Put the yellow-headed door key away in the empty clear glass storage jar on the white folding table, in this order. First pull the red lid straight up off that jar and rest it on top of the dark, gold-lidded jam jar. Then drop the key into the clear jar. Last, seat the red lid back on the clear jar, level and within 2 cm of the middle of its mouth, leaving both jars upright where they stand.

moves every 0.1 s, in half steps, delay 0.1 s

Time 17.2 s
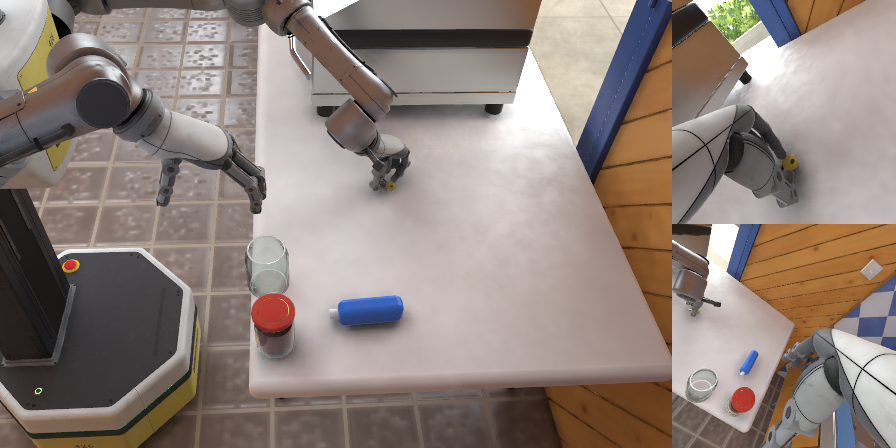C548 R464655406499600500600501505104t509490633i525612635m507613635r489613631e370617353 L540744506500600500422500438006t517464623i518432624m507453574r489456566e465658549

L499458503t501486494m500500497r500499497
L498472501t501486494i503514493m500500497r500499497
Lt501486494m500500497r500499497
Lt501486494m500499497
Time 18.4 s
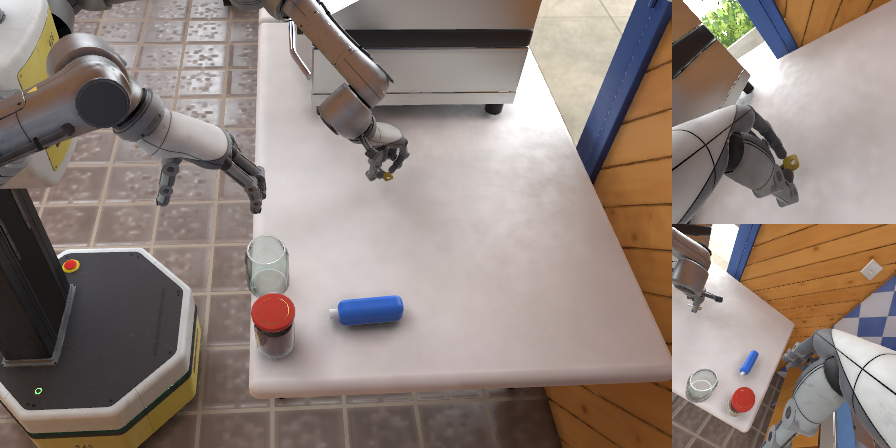C548 R464655406499600500600501505104t509490633i525612635m507613635r489613631e370617353 L535736501500600500417500445006t517464623i519432624m507451568r489454560e465649551

L440462434500526500500t501486494
L435462431498526501500t501486494
L432460430499524503500t501486494
L434458429501524502500t501486495
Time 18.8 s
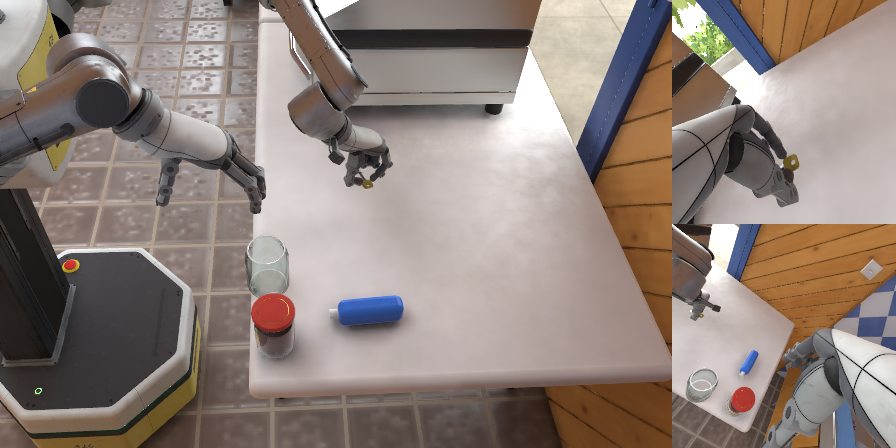C548 R464655406499600500600501505104t509490633i525612635m507613635r489613631e371617353 L522728486501600500408500462006t517464623i519432624m507451568r489454560e463641548

L434458429500526500500t501486495
L431460428500526500500t501486495
L431462428499526503500t502486494
L431466428499526503500t502486494
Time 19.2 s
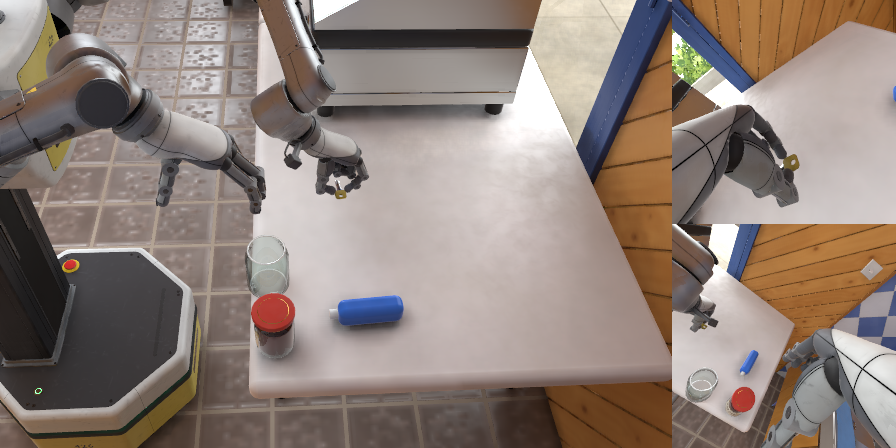C548 R464655406499600500600501505104t509490633i525612635m507613635r489613631e371617353 L508720470501600500402501480006t517464623i519432624m507451568r489454560e461634542

L431472428498524501500t502486494
L429480427500524500500t502486495
L428488423500526500500t502486495
L431492428500526500500t502486495
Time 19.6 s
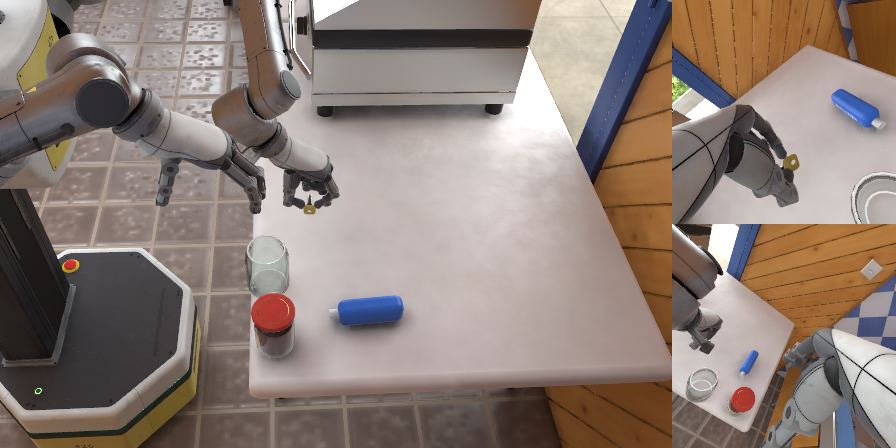C548 R464655406499600500600501505104t509490633i525612635m507613635r489613631e371617353 L494715454500600500400500498006t517464623i519432624m507451568r489454560e458631533

L438496434498524501500t502486494
L445504445498522501500t502486494
L456514456498518501500t502486494
L471520470500512500500t502486495
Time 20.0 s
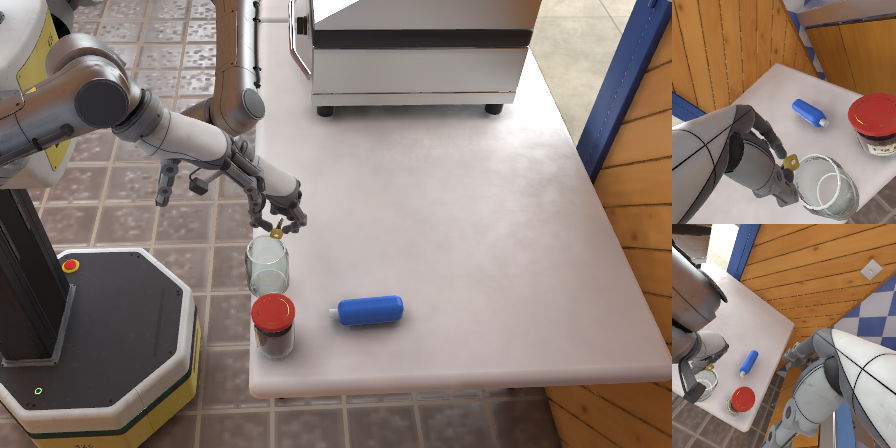C548 R464655406499600500600501505104t509490633i525612635m507613635r489613631e371617353 L480716439500600500401500517006t517464623i519432624m507451568r489454560e456631524

L485522486500506500500
L492518496
hold
hold
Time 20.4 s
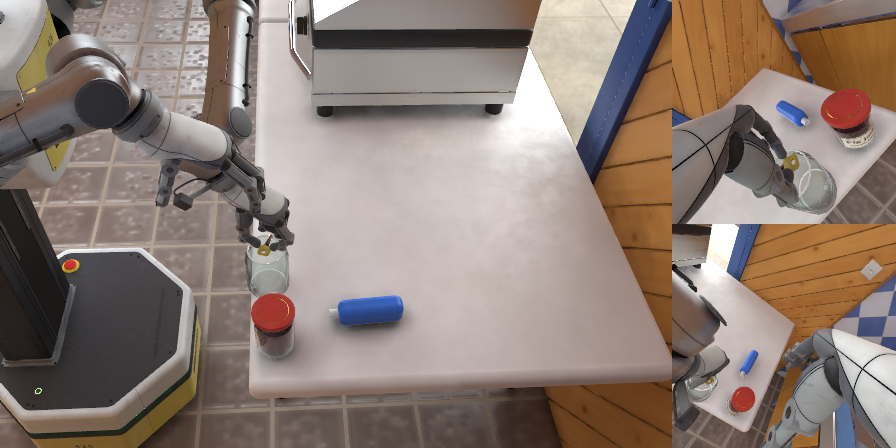C548 R464655406499600500600501505104t509490633i525612635m507613635r489613631e371617353 L478720437500600500402500520006t517464623i519432624m507451568r489454560e456634522

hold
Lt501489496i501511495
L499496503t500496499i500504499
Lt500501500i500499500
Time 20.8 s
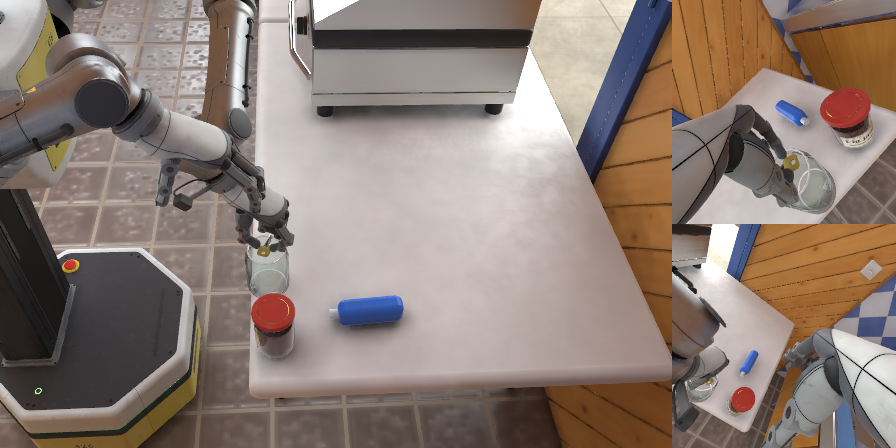C548 R464655406500600500600500505104t509490633i525612635m507613635r489613631e371617353 L478720437500600500402500520007t517464623i518432624m507451568r489454560e456634522

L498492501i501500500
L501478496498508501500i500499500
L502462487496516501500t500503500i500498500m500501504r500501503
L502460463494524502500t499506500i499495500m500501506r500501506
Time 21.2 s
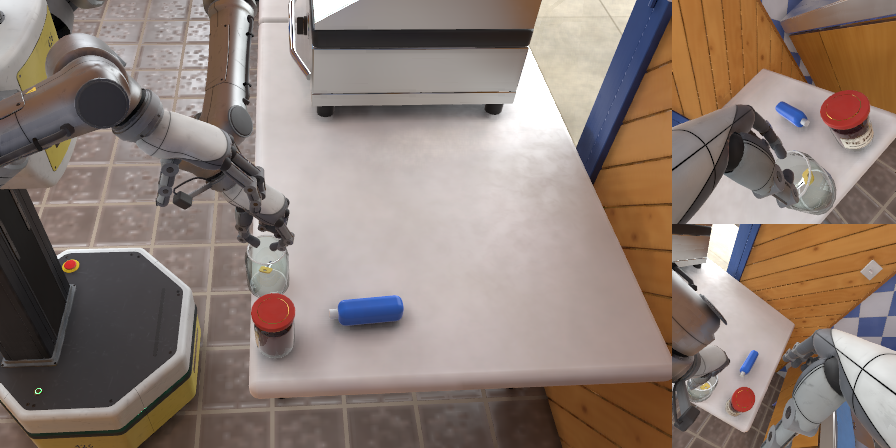C548 R464655406499600500600500505104t509490633i525612635m507613635r489613631e371617353 L479717436500600499403500524008t517465623i519431624m507451568r489454560e456632524

L504470437492532503500t499509500i499492500m500500506r500501506
L506484418491534505500t498510500i498490500m500500507r500501506
L510494410491534505500t498510499i498490501m500500506r500501505
L510500416491534503500t498510502i499490504m500501504r500501504
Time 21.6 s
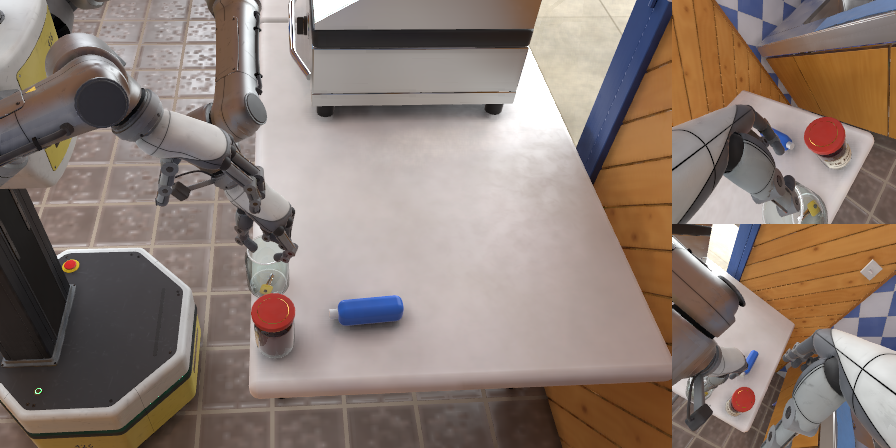C548 R464655406500600500600500505104t509490633i525612635m507613635r489613631e371617353 L480712421496600495411498545023t515475623i517421624m507452577r489456568e456639518

L507500428489534504500t498510506i500490508m500500502
L504502444491528503500t497511509i500492509m500500501
L504504461492520501500t497513508i500491506e494534477
L501504478494510500500t498511505i500490503e495516485
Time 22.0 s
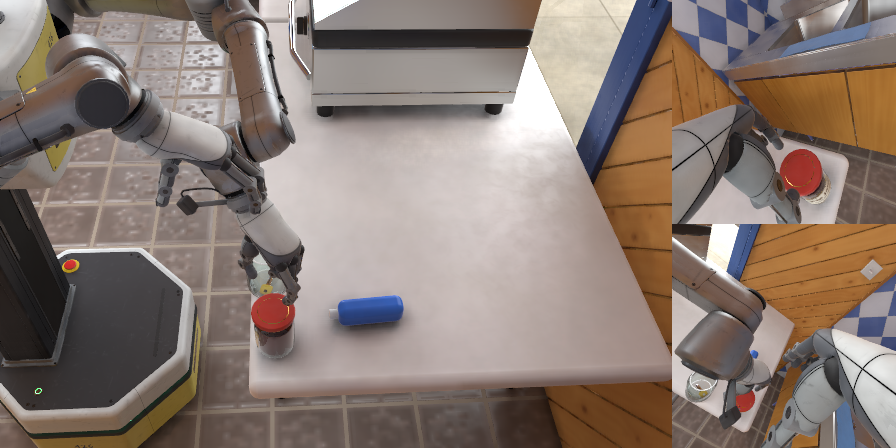C548 R464655406499600500600501505104t509490633i525612635m507613635r489613631e371617353 L482712406491599492423499564044t512489631i516407634m507453580r489456571e455648512

L498500494496504499500i500489501
Lt499507500i500490500
Lt499509499i500492499
Li500496500
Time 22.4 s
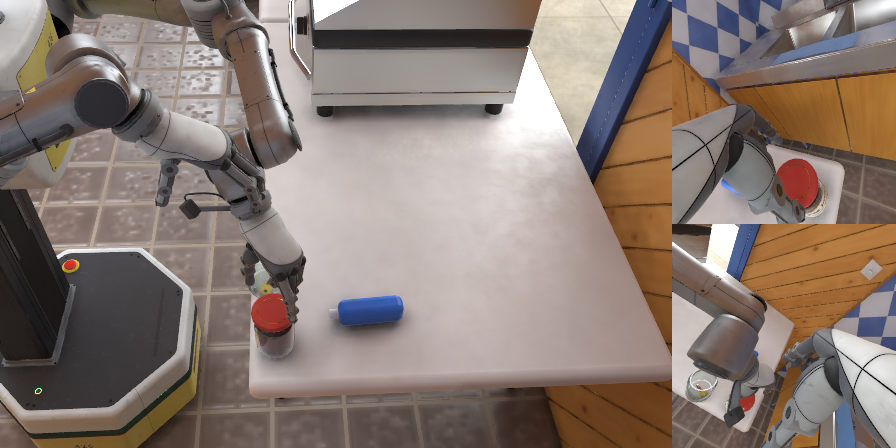C548 R464655406500600500600500505104t509490633i525612635m507613635r489613631e371617353 L482712405491599490425500566062t510500634i516393635m507453580r489456571e455648512

Lt499504500i500500501
hold
L496498501t500501500i501501500m500500504r500501501
Lt500501500i504498500m499499522r500502514
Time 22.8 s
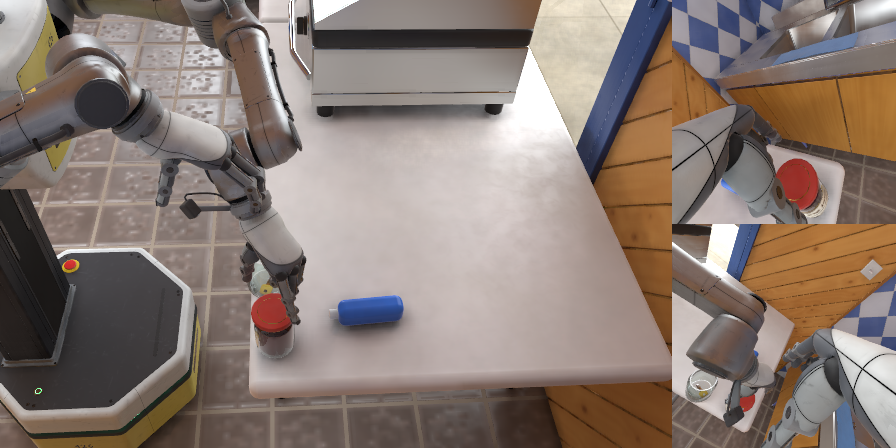C548 R464655406500600500600500505104t509490633i525612635m507613635r489613631e371617353 L482712404491599490425500566068t509507634i516393636m507453580r489456571e455648512

Lt500503500i507495499m498477545r499492540
L499498503t500503500i507494499m499442547r498452556
Lm501441528r499433541
Lm502462507r501445515
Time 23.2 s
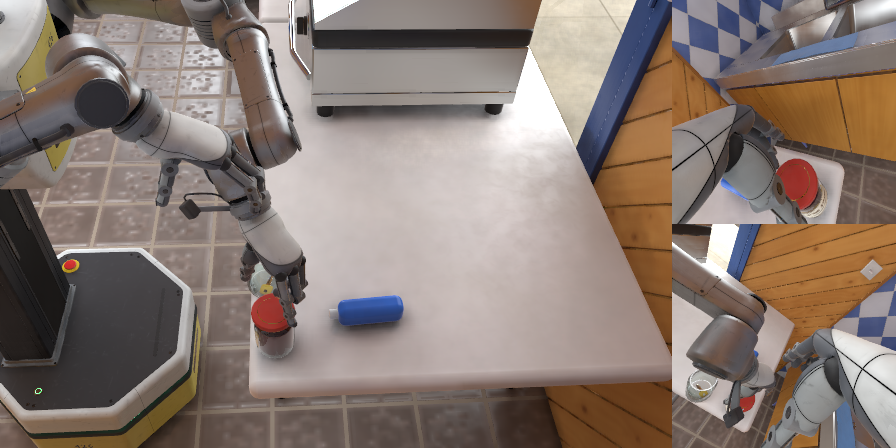C548 R464655406499600500600500505104t509490633i525612635m507613635r489613631e371617353 L482713404491599490425500566093t509509633i524389635m505412634r488428627e455648512

Lm501485500
Lr501491498
L497500503t501496501i500503501m500502500r500500499
L497508503t501493501i500506501m500507500r500505500
